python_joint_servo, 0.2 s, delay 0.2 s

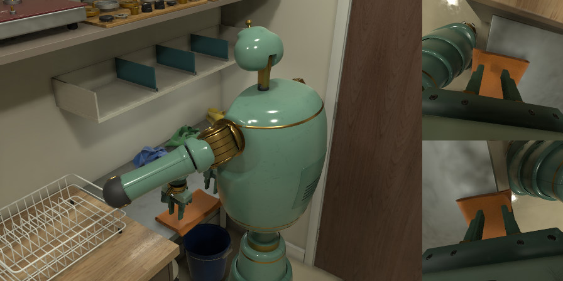R joints 52 16 -91 120 86 -123 53, 260 -12 931, 11 0 -99, -99 0 -11, 34. L joints 63 54 -103 137 73 -95 28, 266 196 931, 10 0 -99, 99 0 10, 34. Torso joints 438. Base. Camera -610 1098 1919, 54 -69 -48, -79 -61 -1
right.servo_j([0.914, 0.278, -1.595, 2.091, 1.498, -2.146, 0.925])
right.gripper.move(0.034)
left.servo_j([1.105, 0.937, -1.795, 2.387, 1.270, -1.651, 0.495])
left.gripper.move(0.034)
torso.move(0.438)
base.move(0.000, 0.000, 0.000)

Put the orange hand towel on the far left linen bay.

right.servo_j([0.914, 0.277, -1.599, 2.098, 1.498, -2.151, 0.936])
left.servo_j([1.102, 0.938, -1.798, 2.395, 1.264, -1.656, 0.505])
base.move(-0.031, 0.000, 0.000)
